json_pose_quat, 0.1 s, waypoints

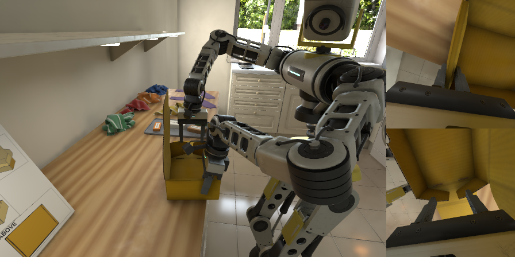R 435 -80 83, 1 1 -100, 100 3 1, 70. L 397 168 43, 20 -2 -98, 3 -100 2, 20. Base. Camera 448 740 487, -2 -92 -40, -100 1 2
{"right": {"position": [0.435, -0.080, 0.083], "rotation": [0.000, 0.697, 0.717, 0.005], "gripper": 0.070}, "left": {"position": [0.397, 0.168, 0.043], "rotation": [0.011, 0.995, 0.014, 0.101], "gripper": 0.020}, "base": [0.000, 0.000, 0.000]}

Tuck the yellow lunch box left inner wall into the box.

{"right": {"position": [0.435, -0.080, 0.076], "rotation": [-0.003, 0.696, 0.718, -0.003], "gripper": 0.071}, "left": {"position": [0.399, 0.173, 0.037], "rotation": [-0.004, 0.995, 0.015, 0.102], "gripper": 0.011}}
